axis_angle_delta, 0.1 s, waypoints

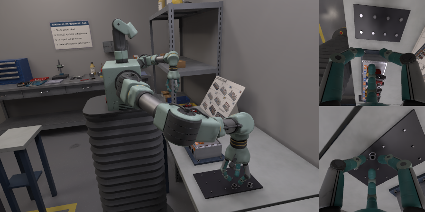R 421 -449 62, 0 0 -100, -32 95 0, 30, tips 0 -24 147, 20 12 147, -20 12 147. L 377 357 222, 0 0 -100, 82 57 0, 38, tips 0 27 147, 24 -14 147, -23 -13 147. Base. Camera 34 -1056 625, 15 93 -34, 98 -18 -6

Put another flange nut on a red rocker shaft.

right position: 0.0 0.2 -1.2; rotation: 0.08 -0.10 -0.99 0.5; gripper: 2.8; thumb: 0.0 0.2 -0.1; index: 0.0 0.0 0.0; middle: 0.1 0.0 0.0
left position: 0.0 0.0 0.0; rotation: -0.29 -0.54 -0.79 0.5; thumb: 0.0 0.0 -0.1; index: 0.0 0.0 0.0; middle: 0.0 0.1 -0.1
base: 0.0 0.0 0.0
